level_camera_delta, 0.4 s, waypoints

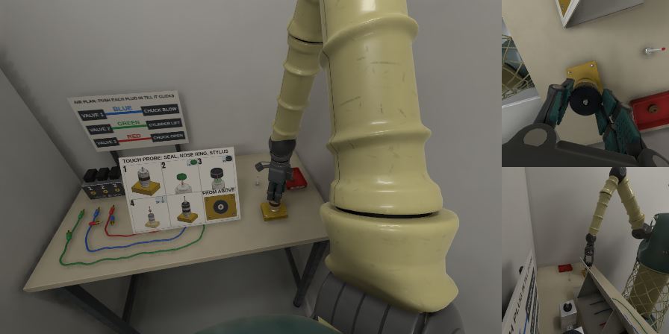R 99 614 576, -1 100 0, 38 0 92, 49. Base. Head -40 40. Camera 738, 0 64 77, 100 0 0

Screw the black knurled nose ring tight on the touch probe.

R499500500499601500490 B500500500 E501500
